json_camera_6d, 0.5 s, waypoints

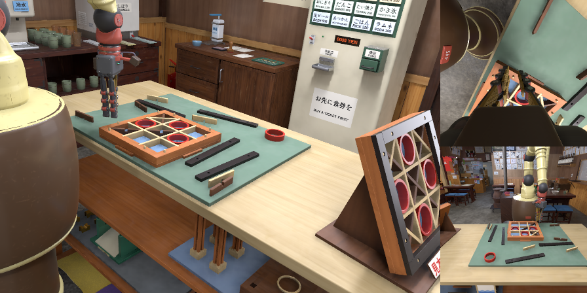R -345 -118 1176, -8 91 41, 12 -40 91, 22. Base. Camera 507, 8 -90 -42
{"arm": {"position": [-0.345, -0.118, 1.176], "rotation": [-0.989, -0.124, 0.076, 0.120, -0.402, 0.908], "gripper": 0.022}, "base": [0.000, 0.000, 0.000]}

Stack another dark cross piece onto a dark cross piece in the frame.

{"arm": {"position": [-0.464, -0.151, 1.260], "rotation": [-0.831, -0.299, 0.469, 0.550, -0.311, 0.775], "gripper": 0.022}, "base": [0.000, 0.000, 0.000]}
